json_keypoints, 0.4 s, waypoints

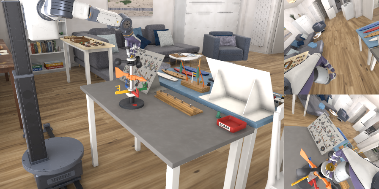R 440 -469 318, -1 0 -100, 85 53 -1, 21, tips 15 28 124, 24 64 125, 6 65 125, -10 42 56, -22 42 51. L 418 402 513, 5 -13 -99, -94 -35 0, 0, tips 15 -38 125, 16 -56 126, 6 -44 74, -10 -40 66, -22 -39 59. Base. Camera -225 -1683 598, 49 80 -36, 85 -52 0
{"right": {"points": [441.0, -468.7, 438.4, 422.8, -479.7, 318.6, 457.5, -458.0, 318.3], "thumb": [15.2, 28.3, 123.8], "index": [23.8, 63.5, 125.3], "middle": [6.4, 65.0, 125.1], "ring": [-10.3, 42.5, 55.8], "little": [-21.8, 41.6, 50.7]}, "left": {"points": [412.0, 418.5, 631.5, 408.8, 399.0, 512.7, 427.6, 405.9, 512.7], "thumb": [15.1, -38.3, 124.6], "index": [16.0, -55.7, 125.8], "middle": [6.3, -43.5, 74.4], "ring": [-9.6, -40.4, 66.2], "little": [-21.6, -39.4, 59.0]}, "base": [0.0, 0.0, 0.000]}

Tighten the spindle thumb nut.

{"right": {"points": [440.5, -469.1, 437.9, 426.9, -469.4, 318.0, 452.9, -469.7, 317.9], "thumb": [16.0, 43.5, 119.5], "index": [22.8, 56.5, 122.9], "middle": [6.0, 56.2, 121.9], "ring": [-10.2, 42.4, 55.7], "little": [-21.4, 41.7, 50.5]}, "left": {"points": [412.6, 417.6, 631.6, 409.1, 398.1, 512.8, 428.3, 405.2, 512.8], "thumb": [14.5, -38.6, 124.4], "index": [15.8, -55.8, 125.8], "middle": [6.3, -43.6, 74.6], "ring": [-9.7, -40.8, 65.5], "little": [-21.3, -39.3, 59.3]}, "base": [0.0, -0.2, 0.000]}
